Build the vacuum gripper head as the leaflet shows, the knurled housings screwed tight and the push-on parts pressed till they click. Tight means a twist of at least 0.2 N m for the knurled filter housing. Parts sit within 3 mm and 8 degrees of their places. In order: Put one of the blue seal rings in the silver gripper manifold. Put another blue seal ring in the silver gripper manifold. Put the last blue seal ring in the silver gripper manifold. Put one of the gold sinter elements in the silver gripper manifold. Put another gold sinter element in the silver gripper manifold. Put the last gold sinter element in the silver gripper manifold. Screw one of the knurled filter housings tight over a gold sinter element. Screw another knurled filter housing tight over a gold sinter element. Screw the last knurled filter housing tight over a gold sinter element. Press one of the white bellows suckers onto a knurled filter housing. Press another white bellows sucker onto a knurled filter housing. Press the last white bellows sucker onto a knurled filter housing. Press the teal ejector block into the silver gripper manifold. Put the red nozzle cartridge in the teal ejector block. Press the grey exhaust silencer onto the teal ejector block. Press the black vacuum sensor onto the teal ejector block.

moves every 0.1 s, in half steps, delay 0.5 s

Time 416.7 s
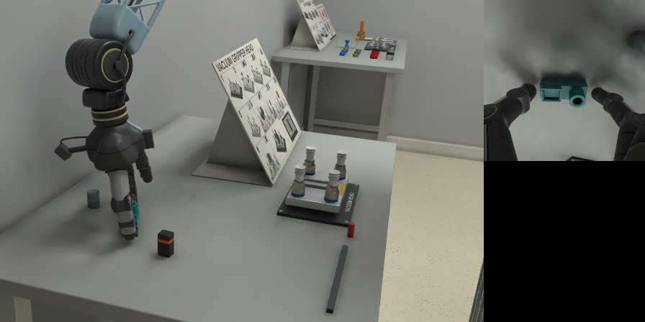C521 R453614478515599504487498599085t500444676i530624657m500553678r470624657e493460535

Rt500505500m500495500
hold
Rt500505500m500495500
R502500501t500505500m500495500
Rt500505500m500495500
Rt500505500m500495500
Rt500500499m500499500
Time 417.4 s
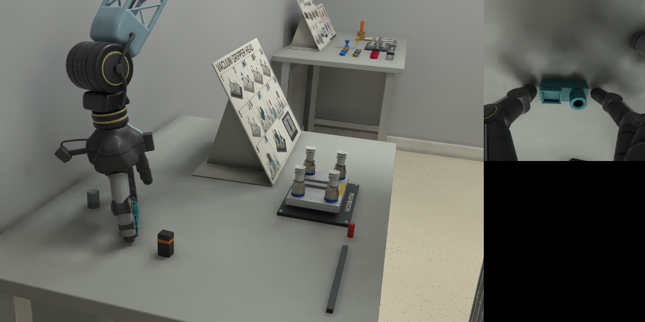C521 R453615478515599504487498599081t500446676i530624657m500551678r470624657e493461534

R500498500t500510498i500497502m500485497r500497502
R500494500t500520496i500494505m500469492r500493506
R498484499t500529494i500492506m500458487r500492506
R496472499i500492506r500492506
R497456501t500529493i500492506m500458486r500492506
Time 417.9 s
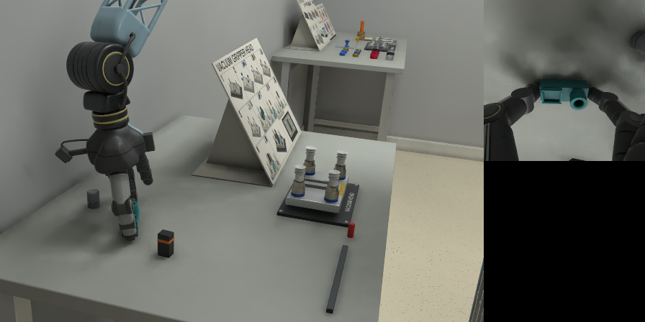C521 R453615478515599504487498599069t500452676i530624657m500545678r470624657e493461534

R499442502i500492505r500492505
R509428504501496498500i500492505r500492505
R523418508501492498500i500492505r500492505e499422523
R547420512500484500500i500493504r500492505e501412527
R567430518498478499500i500493504r500492505
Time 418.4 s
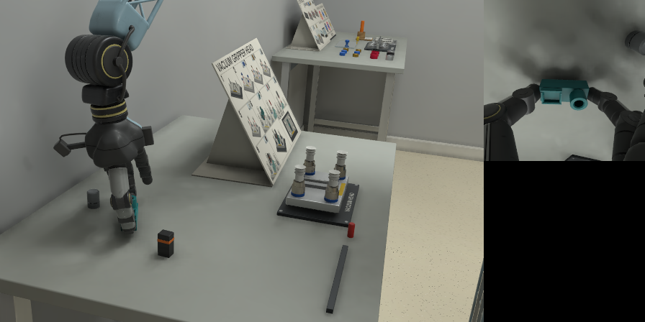C521 R453612478515599503487498599065t500454675i530615664m500543678r470615664e493459535

R587452524499470497500i500494504r500491504
R599476527499466497500i500495503
R604492528501466498500i500494503r500496502
R603496529501466498500
R601498533501466498500
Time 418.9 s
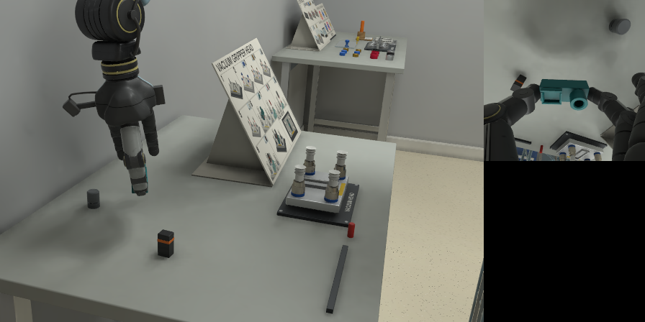C521 R459593480514599505479498598065t500454675i530603671m500543678r470603672e493441541

R600500537501464498500
R599500539501464498500
R601500540501466498500
R600500544499466497500
R600498549499466497500
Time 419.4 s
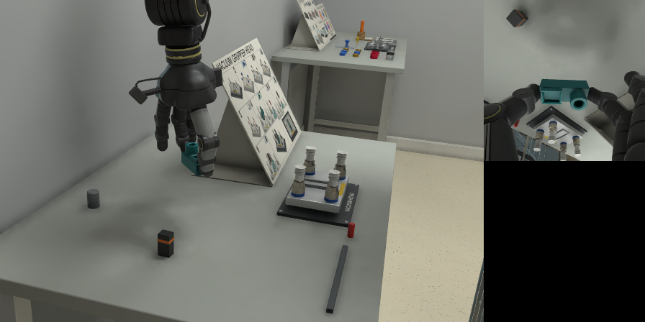C521 R485588487512599509451498587065t500454675i530596676m500543678r470595676e495426546

R597498552501466498500
R597500552501466498500e508510527
R594502550501466498500e510520533
R591506551501466498500e510530535
R587518550501468498500e508542532
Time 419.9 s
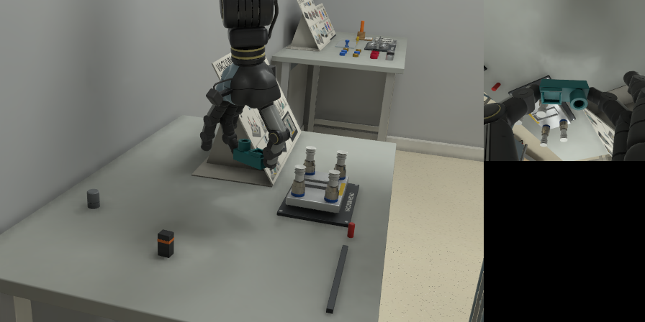C521 R510588498509599512426498567065t500454675i530595676m500543678r470595676e496420548

R578532542501472498500
R557548530500480500500
R533556519500488500500
R515554510
R506542502
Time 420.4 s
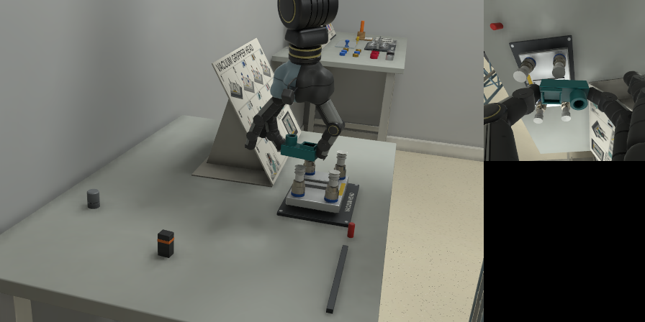C521 R535589512505599515409498541065t500454675i530595676m500543678r470595676e498423556

R500522500
R500506500
hold
hold
hold
